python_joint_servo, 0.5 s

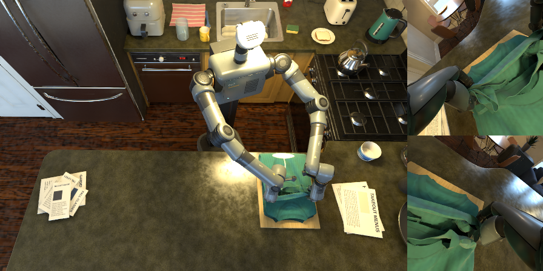R joints 88 20 -105 50 -91 61 -96, 635 3 98, -24 15 -96, 82 -50 -28, 0, tips 21 41 123, 25 62 124, 6 51 125, -14 42 57. L joints 55 40 -59 68 62 -60 19, 694 203 99, -24 8 -97, -92 30 26, 0, tips 14 -40 122, 24 -56 125, 6 -58 126, -13 -46 119. Torso joints 841. Base. Camera 841 -433 1459, -44 13 -89, 31 95 -1
right.servo_j([1.532, 0.352, -1.838, 0.866, -1.592, 1.064, -1.681])
right.gripper.move(0.000)
right.move_thumb(0.021, 0.041, 0.123)
right.move_index(0.025, 0.062, 0.124)
right.move_middle(0.006, 0.051, 0.125)
right.move_ring(-0.014, 0.042, 0.057)
left.servo_j([0.962, 0.706, -1.026, 1.181, 1.084, -1.045, 0.325])
left.gripper.move(0.000)
left.move_thumb(0.014, -0.040, 0.122)
left.move_index(0.024, -0.056, 0.125)
left.move_middle(0.006, -0.058, 0.126)
left.move_ring(-0.013, -0.046, 0.119)
torso.move(0.841)
base.move(0.000, 0.000, 0.000)

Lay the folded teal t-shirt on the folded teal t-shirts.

right.servo_j([1.523, 0.343, -1.837, 0.844, -1.590, 1.063, -1.685])
right.move_thumb(0.022, 0.077, 0.102)
right.move_index(0.024, 0.043, 0.116)
right.move_middle(0.006, 0.032, 0.112)
right.move_ring(-0.013, 0.043, 0.057)
left.servo_j([0.967, 0.691, -1.029, 1.156, 1.081, -1.035, 0.317])
left.move_thumb(0.022, -0.076, 0.102)
left.move_index(0.022, -0.032, 0.113)
left.move_middle(0.006, -0.044, 0.118)
left.move_ring(-0.012, -0.044, 0.118)
